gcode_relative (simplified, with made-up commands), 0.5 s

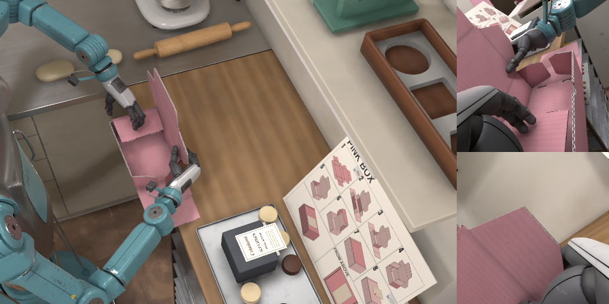R 521 10 1011, 9 99 -6, 100 -9 4, 0, tips 16 38 124, 23 49 125, 2 50 125. L 405 176 993, -8 -8 -99, -61 79 -2, 79, tips 15 0 125, 21 -94 125, 4 -92 125. Base. Camera 242 -851 2353, 25 50 -83, 93 -37 6

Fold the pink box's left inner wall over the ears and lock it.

T2 G91 G1 X7.9 Y5.4 Z-5.2 A-1.5 B-5.2 C-12.2 S79.6
T2 M100 (middle) 0.3 -2.3 0.3
